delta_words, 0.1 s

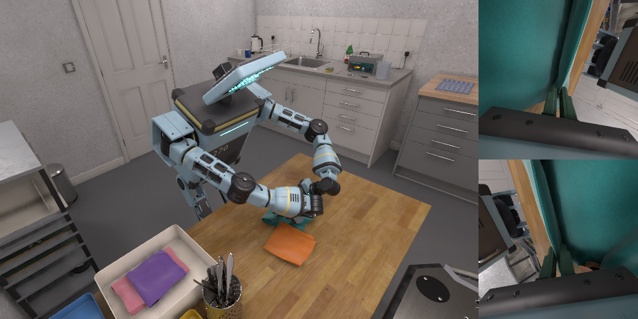R 136 864 871, -64 62 45, 51 78 -36, 9. L 230 864 1003, -67 58 47, -47 -82 33, 7. Base. Camera 1651, -2 54 84, 100 4 0

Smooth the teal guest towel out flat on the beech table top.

R right 3 down 3 near 4 tipnear 1 tipright 2 close 1 L right 6 down 4 near 4 tipnear 1 tipright 1 close 1 B500500500
